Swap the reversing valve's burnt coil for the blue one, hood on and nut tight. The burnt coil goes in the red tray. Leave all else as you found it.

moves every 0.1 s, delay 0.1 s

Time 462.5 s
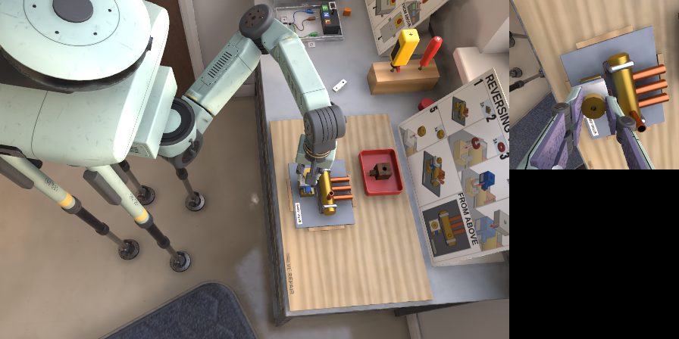C566 R534736353501600500597500475028e504697435

R499500500500520500500e499499500
R499500500500520500500e494491501
R499501500500520500500
R499501500500520500500
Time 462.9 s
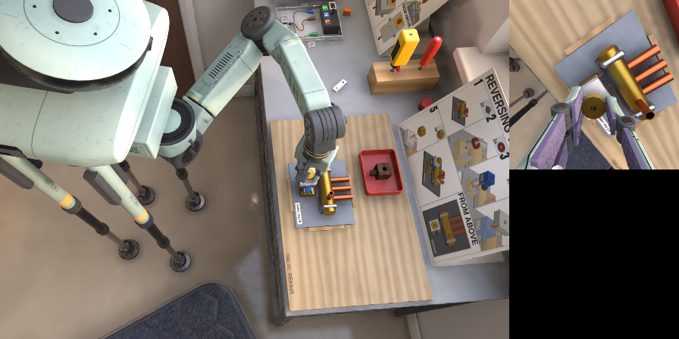C566 R534736352501600500585500448028e504698435

R499501500500520501500e500500500
R499501500500520501500e495492501
R499501500500520500500
R499501500500520500500
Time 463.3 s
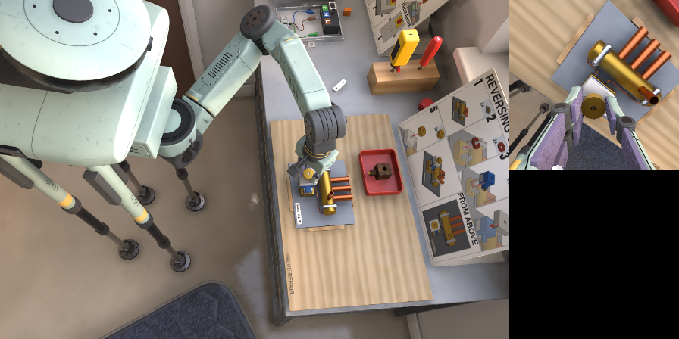C566 R534736352500600500566500425028e504697435

R499501500500521500500e505508499
R499501500500520500500e498497500
R499501500500520500500e496494500
R499500500500520501500
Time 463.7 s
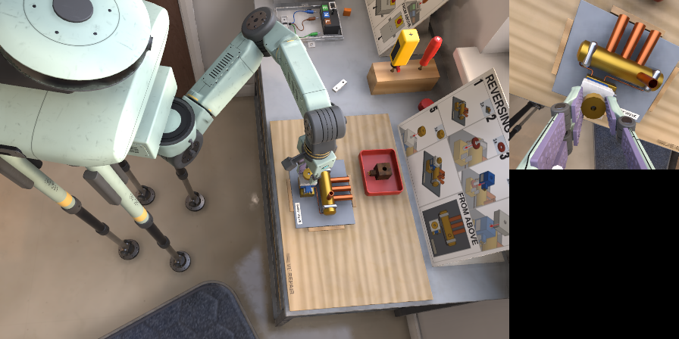C566 R534736352501600500542500409028e504698435

R499500500500520501500
R500500500500520500500e499497500
R500500500500520500500e495491500
R500500500500520500500
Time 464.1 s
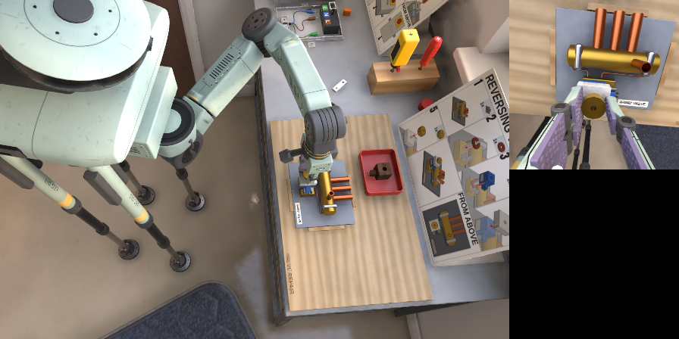C566 R534736352500600500514500401028e504699434

R500500500500520500500
R500500500500520500500e504505499
R500500500500520500500e497494500
R500500500500520500500
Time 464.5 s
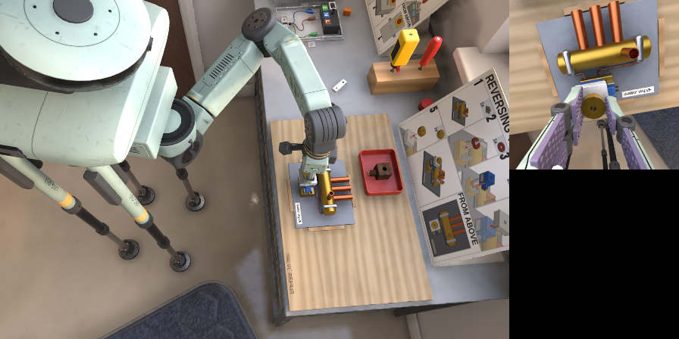C566 R534736352500600500485500401028e505699434

R500500500500520500500
R500500501500520500500e501502500
R500501500500520500500e495491501
R500501500500520500500
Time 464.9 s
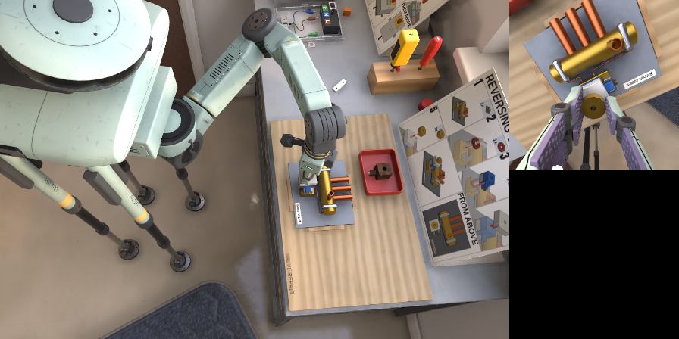C566 R534736352500600500457500410028e505699434

R500501500500520500500
R500501500501517500500
R500501500500509500500
hold
